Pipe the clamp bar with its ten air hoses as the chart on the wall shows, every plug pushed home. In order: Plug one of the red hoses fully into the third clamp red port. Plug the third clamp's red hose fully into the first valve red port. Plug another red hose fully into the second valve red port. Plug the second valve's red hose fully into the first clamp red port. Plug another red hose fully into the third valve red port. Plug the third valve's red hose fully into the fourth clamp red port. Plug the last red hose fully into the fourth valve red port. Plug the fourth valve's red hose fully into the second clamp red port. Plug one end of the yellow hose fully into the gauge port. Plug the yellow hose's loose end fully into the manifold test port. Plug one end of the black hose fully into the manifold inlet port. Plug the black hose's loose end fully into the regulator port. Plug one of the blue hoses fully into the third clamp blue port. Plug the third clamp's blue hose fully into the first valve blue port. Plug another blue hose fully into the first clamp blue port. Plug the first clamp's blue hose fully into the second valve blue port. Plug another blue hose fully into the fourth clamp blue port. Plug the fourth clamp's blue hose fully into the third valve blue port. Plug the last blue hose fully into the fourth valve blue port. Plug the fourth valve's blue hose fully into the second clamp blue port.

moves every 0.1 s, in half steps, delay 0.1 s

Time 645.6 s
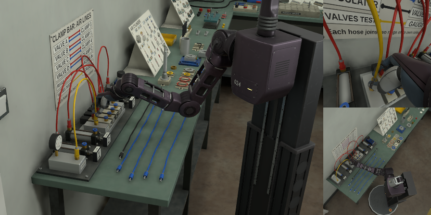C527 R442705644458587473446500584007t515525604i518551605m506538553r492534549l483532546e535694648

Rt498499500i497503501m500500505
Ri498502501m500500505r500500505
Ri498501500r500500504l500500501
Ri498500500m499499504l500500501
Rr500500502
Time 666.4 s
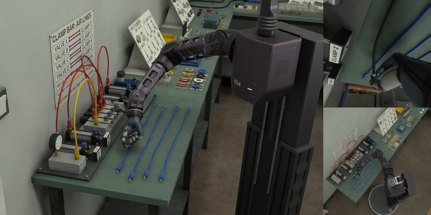C527 R474717608467504406530595494001t514531604i513551605m506538552r491536547l483532545e522656691

R514490511491484546500
R512488514493484547500
R514486520492484549500
R515484525491484550500
R517480534494484553500
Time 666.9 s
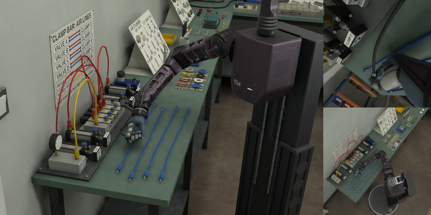C527 R477714613482487402491599488001t514531604i513551605m506538552r491536547l483532545e535663695

R518474543498484555500
R520466556501486554500
R522460569505490554500
R521456582513494552500
R520452588522496548500
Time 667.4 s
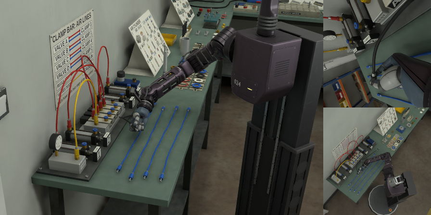C527 R483706627501485401448584486001t514531604i513551605m506538552r491536547l483532545e553665700

R517450594529500541500
R514450594535502535500e565458527
R509454594541506529500e568472515
R504456595545508527500e567486505
R500460591544510524500e558500497
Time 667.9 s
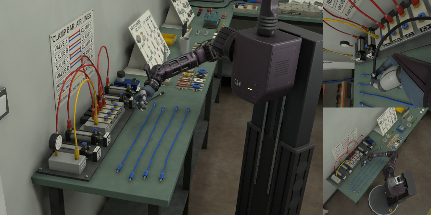C527 R486695652500516401424564511001t514531604i513551605m506538552r491536547l483532545e570655706

R496466586543512518500e547512491
R490470583544516517500e539522486
R487474581544520517500e530530481
R484478579542526516500e522536478
R480484572540530515500e513542475
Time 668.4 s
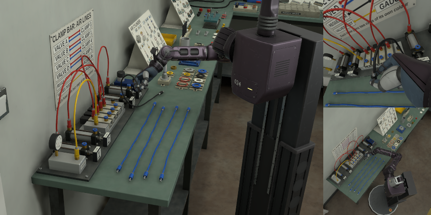C527 R484688676482551416419540542001t514531604i513551605m506538552r491536547l483532545e580660703

R477492563536532514500e505544473
R473496554531532514500e500538477
R471502545529534515500
R466508542526534515500
R452522541518528513500
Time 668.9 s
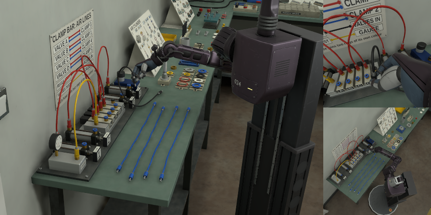C527 R478687693455569443431515571001t514531604i513552605m506538552r491536547l483532545e580669697

R436536541513522510500
R424550527506514506500
R421556511502506504500
R432552497
R451540489
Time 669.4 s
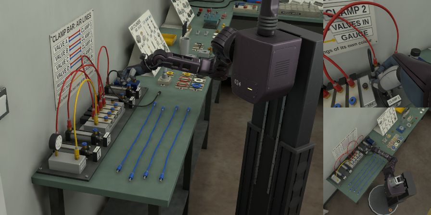C527 R461698701445570454440505580001t514531604i513552605m506538552r491536547l483532545e566675694

R472520488
hold
hold
hold
hold
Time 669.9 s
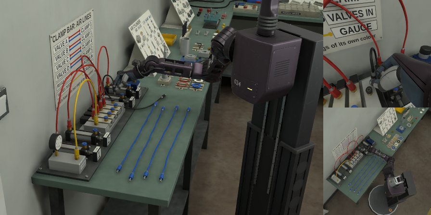C527 R457702700444570454441505580001t514531604i513552605m506538552r491536547l483532545e562676693

R498500496
R496500495
hold
hold
hold
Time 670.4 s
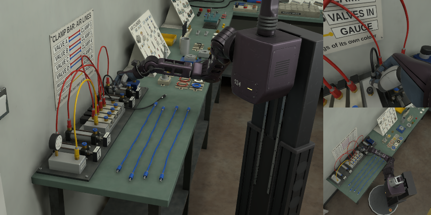C527 R456702700444569454441505580001t514531604i513552605m506538552r491536547l483532545e562676693

R500504488508500502500
R500506481514500504500
R498508476516500505500
R497508477515500506500
R497508482511500504500
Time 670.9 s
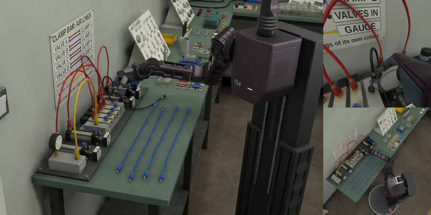C527 R456704697443572460441497580001t514531604i513552605m506538552r491536547l483532545e563680689

R498508487507500504500
R500508493
R500510496
R501510498
R501510498
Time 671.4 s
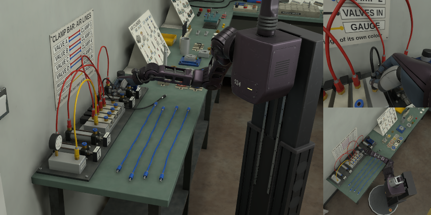C527 R455706695441572463441492580001t514531604i513552605m506538552r491536547l483532545e563682687

R501508498
hold
hold
hold
hold
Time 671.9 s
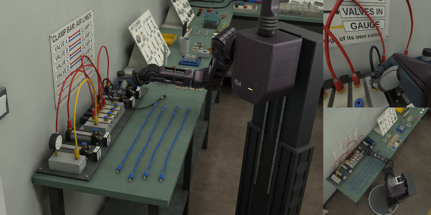C527 R455707695440572464441491580001t515531604i513552605m506538552r491536547l483532545e563682687

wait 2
R499504497
R499498497
R499492497
R499492497
hold
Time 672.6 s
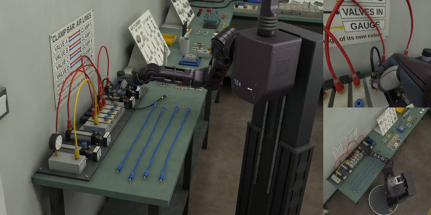C527 R455706695441572463441492580001t515531604i513552605m506538552r491536547l483532545e563682687

R501496498
hold
hold
hold
hold
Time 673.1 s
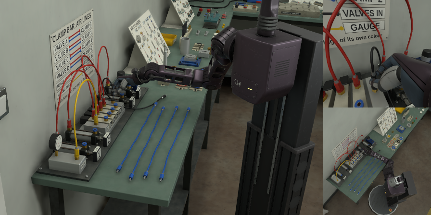C527 R455705695441572463441492580001t515531604i513552605m506538552r491536547l483532545e563682687

hold
hold
hold
hold
hold
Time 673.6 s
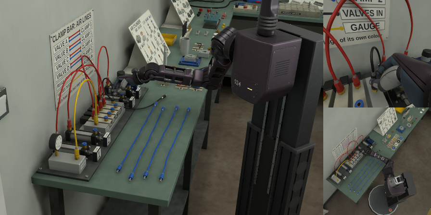C527 R455705695441572463441492580001t515531604i513552605m506538552r491536547l483532545e563682687

hold
hold
hold
hold
hold
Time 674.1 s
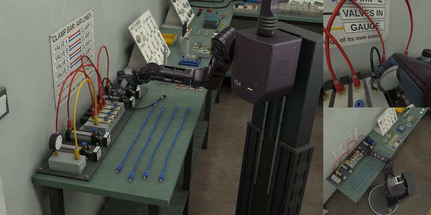C527 R455706695441572463441492580001t515531604i513552605m506538552r491536547l483532545e563682687

R501498498
hold
R502500497498500503500
R502502497494500510500
R502504497494500510500
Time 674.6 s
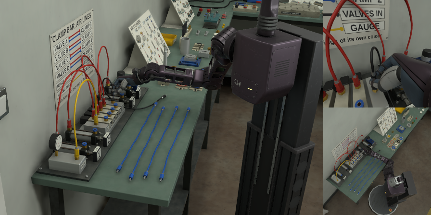C527 R456706695439569462441492580001t515531604i513552605m506538552r491536547l483532545e564682687

R499504497
R499508497499500502500
R499510497
R502508497
hold
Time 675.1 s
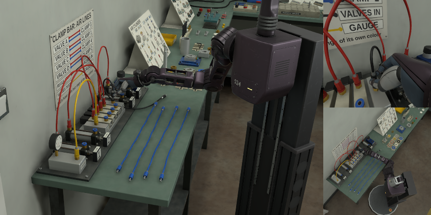C527 R455707695437567461441491580001t515531604i513552605m506538552r491536547l483532545e564683686

hold
R499502497
hold
R499502497499500497500
R499504497499500495500
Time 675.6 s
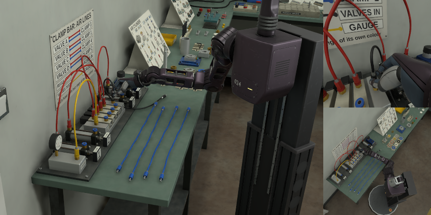C527 R456707695437567461441492580001t515531604i513552605m506538552r491536547l483532545e564683686

R498508499500500493500
R500510500501500491500
R501512498500500493500
R501514498
R500516496
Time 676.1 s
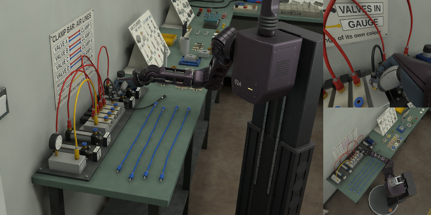C527 R456709695440570460441495580000t516532604i513552605m506538552r491536547l483532545e563682687

hold
R500510496
R499510497500500496500
hold
hold
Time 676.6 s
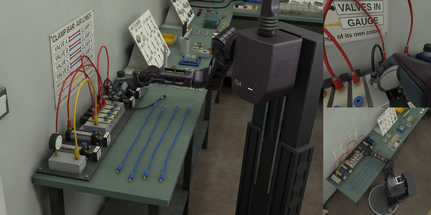C527 R456709695441570461441495580000t516532604i513552605m506538552r491536547l483532545e563682687

R500504496t498515494i503484494l500500501
R500502496t499507498i501492498
R500500496t500499500i499500500l501500500
R500500496501500498500t500497500i499502500l500500499
R498494496505500487500i500502500
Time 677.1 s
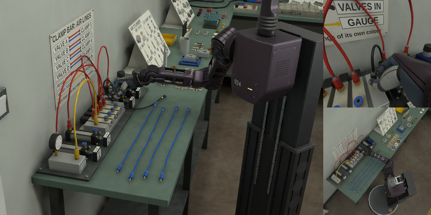C527 R456709695441571461441495580003t516530604i513554605m506538552r491536547l483532545e563682687

R495484497512502477500e472486511
R494478499513502475500l501500500
R494482499512502479500
R496484500511502481500t499498501i500499500m500499503r500499502l501500501
R497486498509502482500t499497501m500499504r500498502l500500502
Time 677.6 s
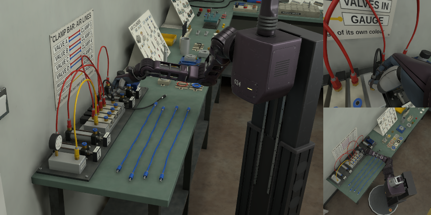C527 R455706696455584469442499581006t516528604i513554605m506537553r491536547l483532545e556678691

R498490499t499498500r500498502
R499496497502500497500t499498500r500498502l500501502
Rt498499500m500500502r500500505l500501502
Rt498499500r500500504l500501502
Ri499500500m500500502r500500503l500500502
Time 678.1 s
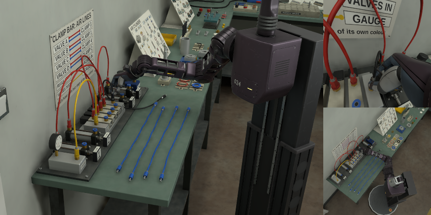C527 R455705696459586471442500581008t514525604i513554605m506536557r492534552l482533548e554676692

R498496499t499505500i500495500m500500505r500500503l500500502
R497490498t499505500
R497488498i501494500
Rt500504499i501495499
Rt502515495i503484494m500500499r500500499l501501498
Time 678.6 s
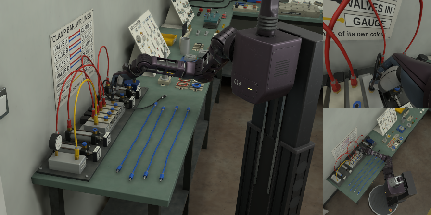C527 R454703696459586471442500581001t512529604i514548606m506536562r492534555l482533550e554676692

R501500498t503525489i504476488m500500497r500500497
R501502498t503522491i504479490
R501506498t502520491i503481490m500500497l500500498
R501510498t501513495i501488495m500500497r500500498l500500498
R501516498t501509497i501491497r500500498
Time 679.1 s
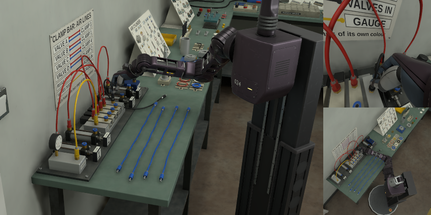C527 R454703696458586471442499581000t512531604i514547605m506537558r492534552l482533547e554676692

R501520498t501511496i502489496m500500497r500500498l500500498
R502524497t501513496i502487495r500500498
R502530497t501515495i503485494m500500497r500500498l500501498
R501534498t501517493i503482492r500501498
R501534498t501519492i504480491r500501498l500501498
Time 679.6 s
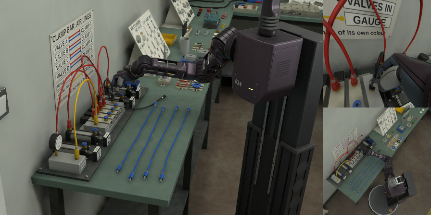C527 R454705696457586471442499581000t516532604i516547605m506537554r492534549l482534544e554676692

R501536498m500501499
R501538498t499519492i502479490r500501499
Rm500501499
R501532498
Rt499519492i504481491r500501499
R501524498
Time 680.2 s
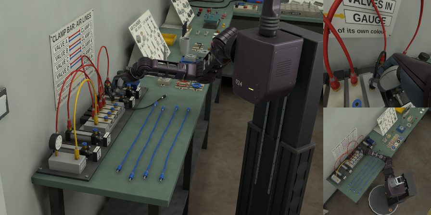C527 R454706695457585471442498581000t516531604i514546605m506538553r492535547l482535543e554677691

R501510498
R501498498
R501490498e497498501
R501488498t499518493i503483492
hold
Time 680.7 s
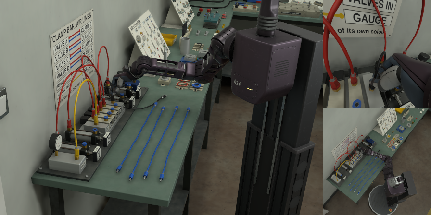C527 R454705696459586471442500581000t514531604i514546605m506538553r492536547l482535543e554677692

R501490498t500517493i503485493
Rt500511496i500490496
hold
Rt502512496i502490496
R503494499t502513496i502489496
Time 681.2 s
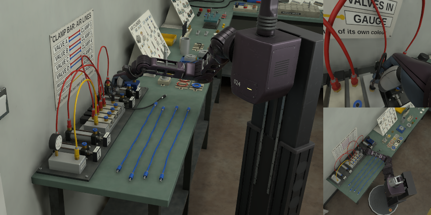C527 R454705695459586471442500581000t512531604i514545605m506538553r492536547l482535543e554676692

hold
Rt502512496i501490496
Rt502507497i501495497m500500502r500499501l500500501
R506494501t501499499i499504500m500499506r500499503l501499505
R512486507t501494500i499509501r500498507l501498506
R524482510t500493500i498510501
R537486504i499507500l500499503
R554492495i500503500m499500502r500500502
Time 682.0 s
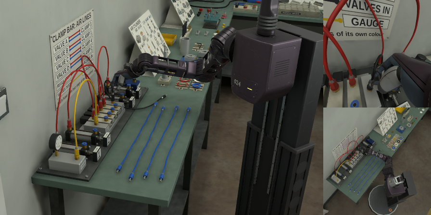C527 R457702697459586471442500581008t512525604i513554605m506537559r492534553l482533549e558675693

R584490485t500499500r500500502l500500501
R612486483502498504500e611510489
R622490491504494516500m500500502e639510473
R616492497506490529500e651506453
R597486497502490540500e637512430
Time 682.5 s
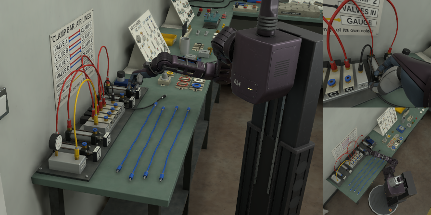C527 R481699695453584472440494580011t512523604i513556605m505537561r492534555l482533550e587677688

R574476493493494547500m500500501e612510425
R554468491484498551500e589498437
R543462491478502552500e572484457
R535460493474502552500
R532460493469502552500
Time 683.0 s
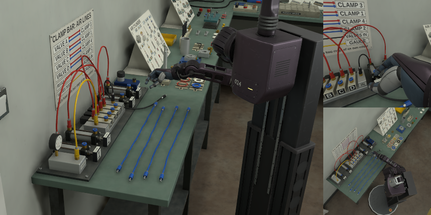C527 R496691693425555464445477580011t512523604i513556605m505536562r492534556l482533550e609676675

R529462499469504549500
R528462503466506550500
R529462506464504549500
R529464510464504549500e511468521
R531464514462504547500e506484510
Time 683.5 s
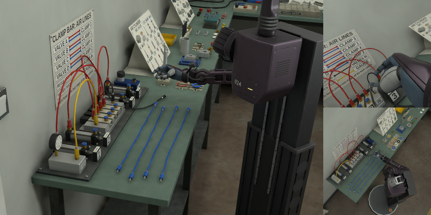C527 R504679694410507457457481588011t512523604i513556605m505536562r492534556l482533550e616667678

R534466518461504549500e500498500
R537470524461504549500e497506498
R535474530461504549500e491516495
R537478536460504551500
R539482540459506553500
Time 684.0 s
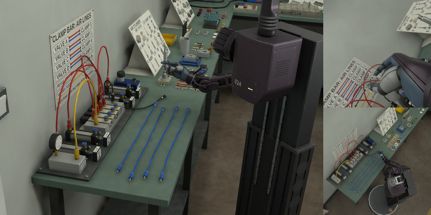C527 R513670702416456467466495594011t512523604i513556605m505536562r492534556l482533550e615668677

R542488543462506552500
R541492548462506552500
R542498551462508552500
R542504555461508554500
R539512556464510553500
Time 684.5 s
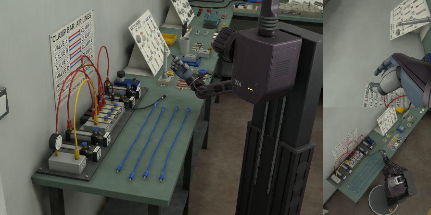C527 R525667715445417493469513594011t512523604i513556605m505536562r492534556l482533550e610677673

R536518556465510551500
R535522558464510553500
R534526560466510554500
R530532560466512554500
R526536558467512552500
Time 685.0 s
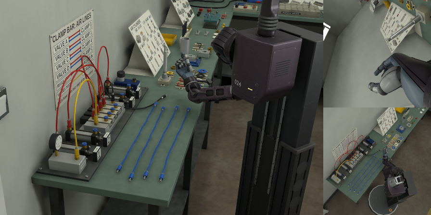C527 R536672731489403523467526591011t512523604i513556605m505536562r492534556l482533550e599686670

R522542557464512553500
R516544556466512554500
R509546554466512554500
R503548550465512556500
R496550546466510554500
